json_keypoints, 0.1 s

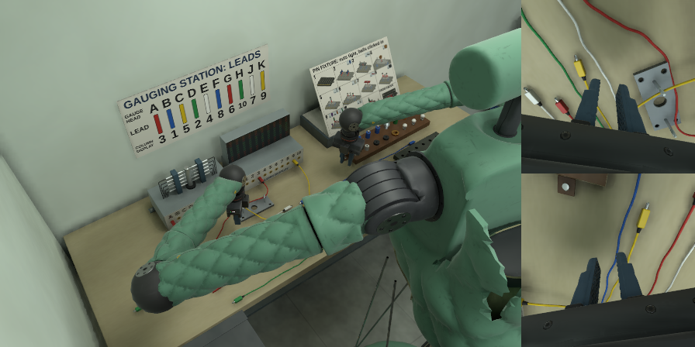R 673 9 85, 0 0 -100, -75 -66 0, 22. L 541 486 83, 0 0 -100, 92 -39 0, 22. Base. Camera -452 634 1332, 68 -17 -72, -29 -96 -5
{"right": {"points": [672.8, 8.4, 205.2, 688.7, 22.7, 85.2, 657.4, -5.0, 85.1]}, "left": {"points": [540.3, 485.5, 203.5, 560.0, 477.4, 83.5, 521.5, 493.6, 83.4]}, "base": [0.0, 0.0, 0.000]}

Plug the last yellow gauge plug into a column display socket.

{"right": {"points": [652.4, -31.7, 198.2, 671.9, -23.2, 78.2, 633.4, -39.6, 78.1]}, "left": {"points": [508.4, 490.6, 197.1, 529.4, 487.8, 77.2, 488.0, 493.5, 77.0]}, "base": [0.0, -0.1, 0.000]}
